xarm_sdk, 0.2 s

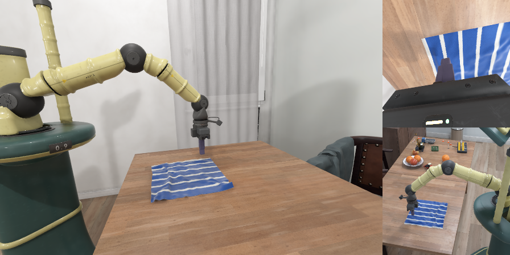R 443 494 63, 0 1 -100, 75 -66 0, 0. Camera 847 -144 339, -57 80 -21, 82 57 -5
arm.set_servo_cartesian([442.6, 494.3, 63.1, -179.8, -0.3, 48.9])
arm.set_gripper_position(0)

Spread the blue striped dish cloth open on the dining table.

arm.set_servo_cartesian([445.9, 449.6, 70.6, -180.0, 0.2, 47.3])
